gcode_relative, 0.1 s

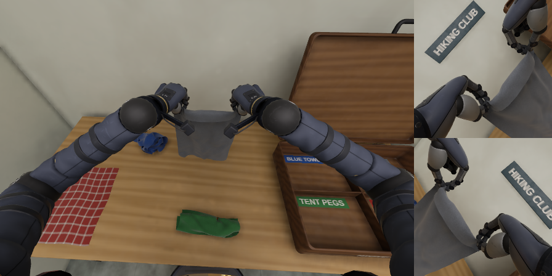R 560 -101 405, 50 -2 -87, 80 39 45, 0, tips 16 40 123, 24 53 125, 6 53 124, -10 43 56, -22 41 51. L 568 85 405, 50 -2 -87, -80 38 -47, 0, tips 15 -39 123, 24 -53 125, 7 -54 125, -10 -43 56, -22 -42 51. Base. Head 0 50. Camera 129 0 770, 64 0 -77, 0 -100 0

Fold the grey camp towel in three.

T1 G91 G1 X-6.9 Y-0.6 Z-8.8
T2 G91 G1 X-7.0 Y-1.3 Z-10.0
